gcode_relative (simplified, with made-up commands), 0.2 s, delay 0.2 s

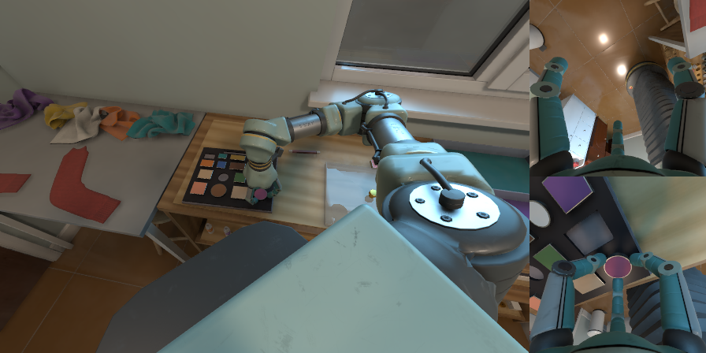R 371 -216 39, 0 0 -100, -98 19 0, 39, tips 0 -28 147, 24 14 147, -24 14 147. L 425 511 342, -1 0 -100, 70 -71 0, 142, tips 0 82 147, 71 -41 147, -71 -41 147. Base. Head -34 54. Camera 85 -39 599, 48 -33 -81, -56 -83 0

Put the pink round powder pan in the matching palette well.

T1 G91 G1 X0.0 Y0.0 Z0.0 A0.0 B0.0 C0.0 S60.2
T1 M100 (thumb) 0.0 6.1 0.6
T1 M100 (index) 1.7 0.2 -0.1
T1 M100 (middle) 0.1 -0.3 1.0
